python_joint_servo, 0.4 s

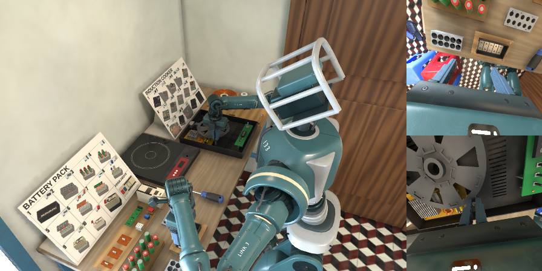R joints 47 52 -47 103 -114 101 129, 449 -292 858, 0 0 -100, -100 0 0, 8. L joints 63 81 -54 134 -87 99 52, 312 312 970, 0 -1 -100, 1 -100 1, 80. Torso joints 373. Base. Camera -23 805 1856, 34 -69 -64, -91 -41 -4
right.servo_j([0.812, 0.900, -0.826, 1.791, -1.987, 1.764, 2.251])
right.gripper.move(0.008)
left.servo_j([1.093, 1.416, -0.945, 2.332, -1.513, 1.725, 0.906])
left.gripper.move(0.080)
torso.move(0.373)
base.move(0.000, 0.000, 0.000)

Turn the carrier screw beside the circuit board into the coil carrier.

right.servo_j([0.773, 0.868, -0.759, 1.785, -2.017, 1.804, 2.812])
right.gripper.move(0.023)
left.servo_j([1.093, 1.415, -0.945, 2.332, -1.513, 1.726, 0.907])
